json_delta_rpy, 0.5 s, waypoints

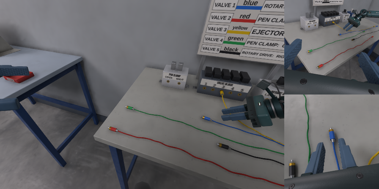R 463 -323 908, 37 69 -62, 88 -47 1, 27. L 336 255 1131, 44 -87 -23, -90 -44 -6, 110. Base. Head 0 38. Camera 116 0 1279, 79 0 -62, 0 -100 0

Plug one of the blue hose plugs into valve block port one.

{"right": {"position": {"x": 20.1, "y": 38.1, "z": -37.7}, "rotation": {"roll": 0.0, "pitch": 0.6, "yaw": 1.2}}, "left": {"position": {"x": -0.1, "y": 0.0, "z": 0.0}}, "base": {"forward": -0.1, "left": -0.1, "turn_left": 0.0}}
